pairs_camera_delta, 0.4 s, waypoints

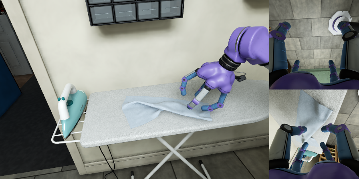R 243 40 637, -32 66 68, -58 44 -69, 75, tips 0 -47 179, 48 0 179, 0 47 179, -47 0 179. L -171 296 70, 7 85 52, 65 -44 63, 195, tips 0 110 179, 110 0 179, 0 -110 179, -110 0 179. Camera 1357, -7 -85 -52

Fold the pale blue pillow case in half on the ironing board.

R: position x=-153 y=-13 z=+30 rotation rx=-10.1 ry=-1.3 rz=-0.4 grip=+1 thumb thumb_x=+0 thumb_y=+1 thumb_z=+0 index index_x=-1 index_y=+0 index_z=+0 middle middle_x=+0 middle_y=+0 middle_z=+0 ring ring_x=+0 ring_y=+0 ring_z=+0 | L: position x=+0 y=+0 z=+0 rotation rx=+0.1 ry=+0.0 rz=+0.0
